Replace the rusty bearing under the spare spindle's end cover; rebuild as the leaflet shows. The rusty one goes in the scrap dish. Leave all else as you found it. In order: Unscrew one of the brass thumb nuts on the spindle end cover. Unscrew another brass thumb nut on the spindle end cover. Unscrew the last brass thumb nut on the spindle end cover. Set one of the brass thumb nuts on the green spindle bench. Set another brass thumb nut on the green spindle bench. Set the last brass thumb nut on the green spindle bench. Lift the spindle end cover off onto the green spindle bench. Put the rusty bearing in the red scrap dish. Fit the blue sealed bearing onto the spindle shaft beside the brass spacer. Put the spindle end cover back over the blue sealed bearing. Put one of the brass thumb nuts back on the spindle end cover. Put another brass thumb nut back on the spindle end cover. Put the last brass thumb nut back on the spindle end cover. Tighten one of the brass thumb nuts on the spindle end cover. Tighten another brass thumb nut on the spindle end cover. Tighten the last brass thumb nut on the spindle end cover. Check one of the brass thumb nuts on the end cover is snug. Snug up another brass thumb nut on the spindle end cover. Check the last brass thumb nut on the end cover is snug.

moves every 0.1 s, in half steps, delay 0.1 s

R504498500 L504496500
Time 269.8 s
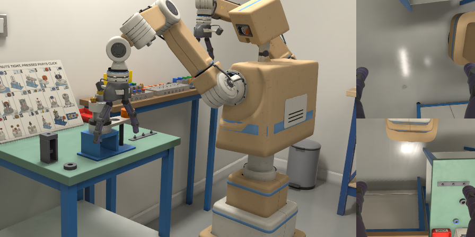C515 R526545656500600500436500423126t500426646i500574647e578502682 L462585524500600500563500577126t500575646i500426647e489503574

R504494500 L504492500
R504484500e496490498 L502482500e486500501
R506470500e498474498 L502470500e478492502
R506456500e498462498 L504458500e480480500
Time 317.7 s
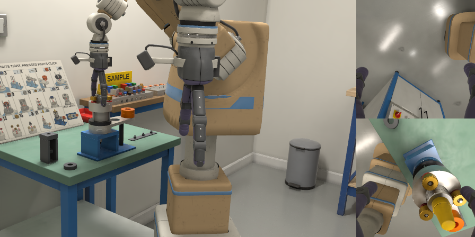C515 R440570573500600501459499591113t500439646i500569644e459471620 L508550401500600500487500599126t500575646i500426647e487477450

R479498512i500486502
R481498543i500496501
R499498564i500504500
R536498549i500507499
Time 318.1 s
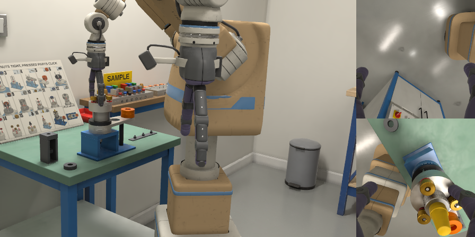C515 R438570575500600500459500591097t500439647i500553648e458471622 L509550401500600500487500599126t500575646i500426647e486477450

R563498521i500506499e515484515
R549496492i500504499
R514496477
R487500483
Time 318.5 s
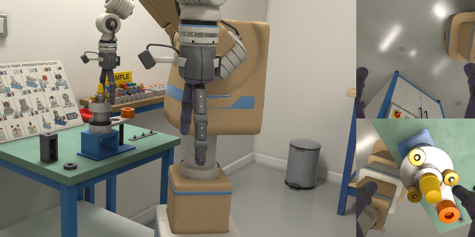C515 R446570580499600500459500591103t500439647i500559647e461469627 L509550401500600500487500599126t500575646i500426647e487477450

R479500492
R475498492
R475498484i500495501
R486498477i500492502
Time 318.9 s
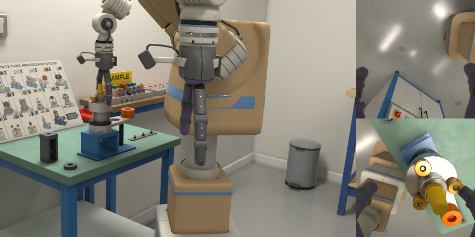C515 R442570577500600501460500592111t500439647i500567645e459470623 L508550401500600500487500599126t500575646i500426647e486477450

R500496476i500490502
R510496477i500488503
R512496481i500485503
R496496494i500483504
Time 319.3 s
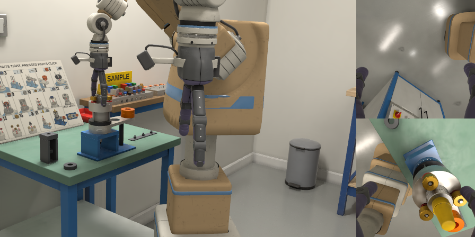C515 R440570573500600501459499591113t500439646i500569644e459471620 L508550401500600500487500599126t500575646i500426647e487477450

R479496512i500487502
R481498543i500494501
R499500564i500503499
R536498551i500507499
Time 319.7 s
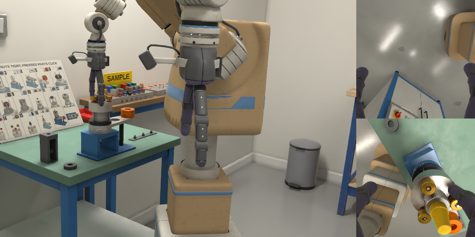C515 R438570577500600500459500591096t500439647i500552648e458471625 L509550401500600500487500599126t500575646i500426647e486477450

R563498521i500507499e517484515
R547498492i500505499
R514498477
R489498481
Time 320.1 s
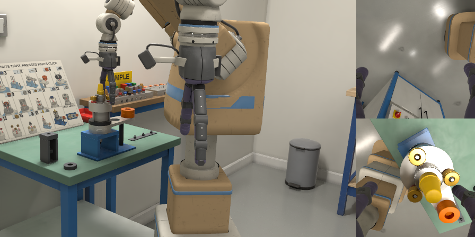C515 R446570579499600500459500591103t500439647i500560647e461469626 L509550401500600500487500599126t500575646i500426647e487477450

R479498492
R475498492
R475496486i500496501
R484496479i500492502
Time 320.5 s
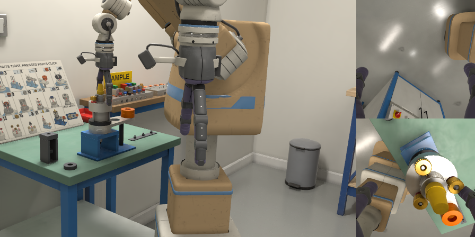C515 R443570578500600501460500592110t500439647i500567645e460470624 L509550401500600500487500599126t500575646i500426647e486477450

R498498476i500490503
R508498477i500488503
R512498481i500485503
R496498494i500482504
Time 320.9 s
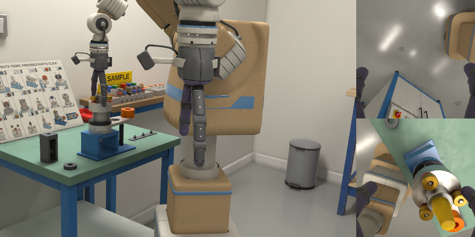C515 R440570573500600501459499591114t500439646i500570644e459471620 L508550401500600500487500599126t500575646i500426647e487477450

R481498511i500485503
R481498543i500493501
R493498564i500503499
R502498550i500507499
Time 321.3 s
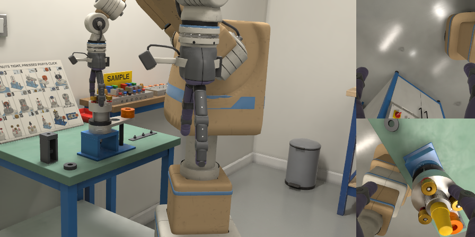C515 R438570576500600500459500591096t500439647i500552648e458471625 L509550401500600500487500599126t500575646i500426647e486477450

Ri500508499
R504498502
hold
R508498503
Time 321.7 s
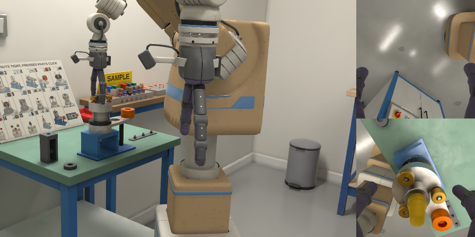C515 R438570581500600500459500591103t500439647i500560647e459471627 L509550401500600500487500599126t500575646i500426647e487477450

R534496505
R558496503
R545496492
R514498479e504498474
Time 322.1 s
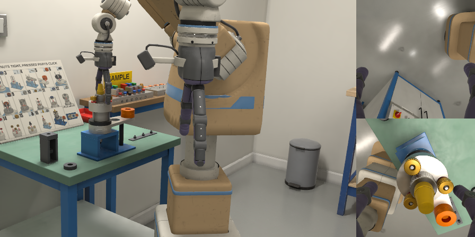C515 R445570581499600500459500591104t500439647i500560647e460469627 L509550401500600500487500599126t500575646i500426647e486477450

R489498483
R479498492
R475498492i500499500
R475498486i500495500
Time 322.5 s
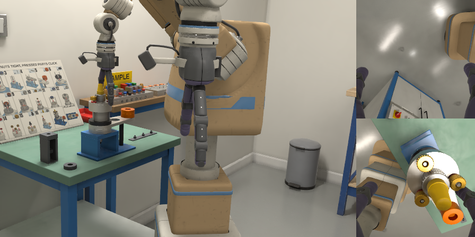C515 R444570578500600501460499592108t500439647i500565646e460469625 L509550401500600500487500599126t500575646i500426647e486477450

R486496479i500492501
R498496476i500490502
R510496477i500487502
R512496481i500485503
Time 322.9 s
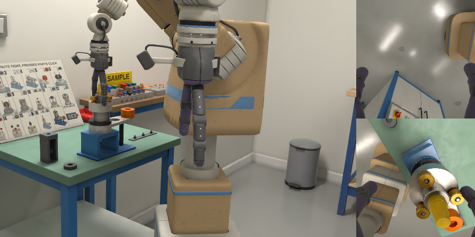C515 R440570574500600501460499592113t500439646i500569644e459470621 L508550401500600500487500599126t500575646i500426647e487477450

R496498494i500483503
R479498512i500487502
R481498543i500494501
R499500564i500503500
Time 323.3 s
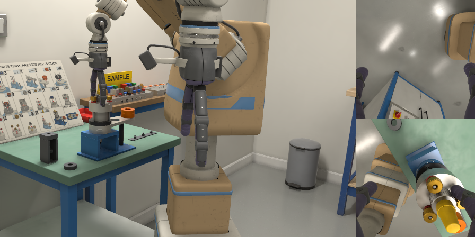C515 R438570573500600500459500591097t500439647i500553647e459471622 L509550401500600500487500599126t500575646i500426647e486477450

R536500551i500507499
R563498519i500507499
R547496492
R514496477
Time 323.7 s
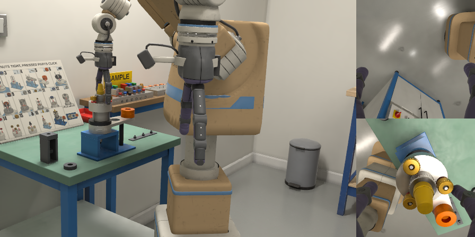C515 R446570581499600500459500591102t500439647i500559647e460469627 L509550401500600500487500599126t500575646i500426647e487477450

R487498481
R479498492i500501500
R473496492e497502484
R473498484i500496501
